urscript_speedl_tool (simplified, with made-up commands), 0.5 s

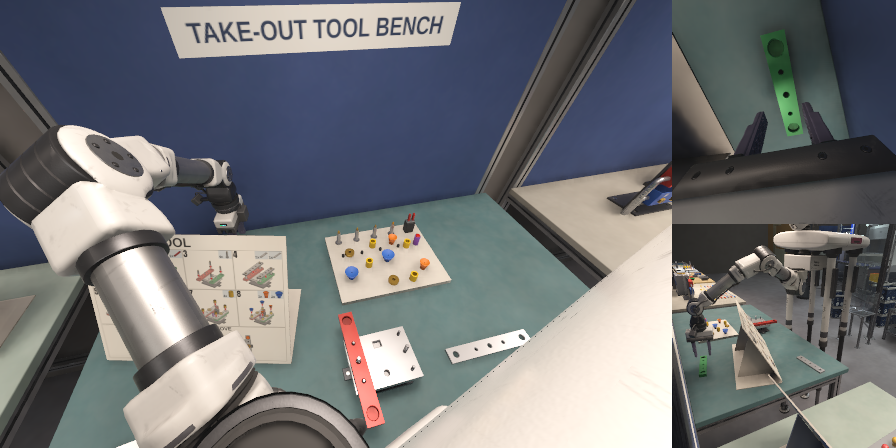R -292 562 520, 0 100 0, -5 0 100, 50. Base. Camera 629, 0 70 72, 100 0 0

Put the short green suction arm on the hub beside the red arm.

speedl(in_tool([0.019, 0.010, 0.095, 0.00, 0.00, 0.00]), a=5)
rq_move(140)
set_base([0.000, 0.000, 0.000])
